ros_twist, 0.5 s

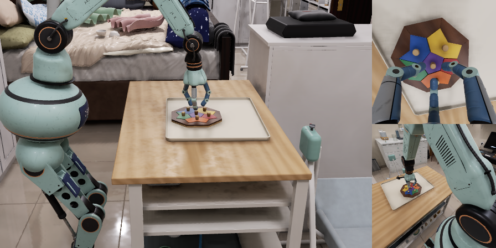R 504 -3 65, 7 5 -100, 74 -68 2, 37, tips 0 -27 146, 23 13 147, -23 13 146. Base. Camera 368 -1632 661, 5 92 -39, 100 -5 1

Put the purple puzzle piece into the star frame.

twist: {linear: {x: -0.002, y: -0.002, z: 0.055}, angular: {x: 0.00, y: 0.00, z: 0.00}}
gripper: {position: 0.142}
thumb: {thumb_x: 0.000, thumb_y: -0.083, thumb_z: 0.001}
index: {index_x: 0.072, index_y: 0.042, index_z: 0.001}
middle: {middle_x: -0.072, middle_y: 0.041, middle_z: 0.001}
cmd_vel: {linear: {x: 0.000, y: 0.000}, angular: {z: 0.000}}
